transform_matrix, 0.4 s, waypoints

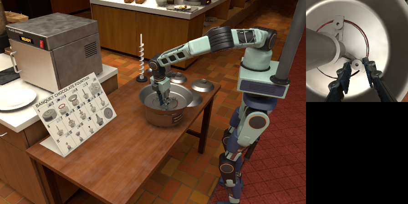R 472 167 143, -10 -20 -97, -89 46 0, 31. Base. Camera 151 1313 923, 27 -80 -54, -95 -33 1
matrix: -0.446 -0.889 -0.101 0.472 -0.867 0.457 -0.199 0.167 0.223 -0.001 -0.975 0.143; gripper: 0.031
base: 0.000 0.000 0.000

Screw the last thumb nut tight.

matrix: 0.028 -1.000 0.006 0.469 -0.975 -0.029 -0.222 0.169 0.222 0.001 -0.975 0.143
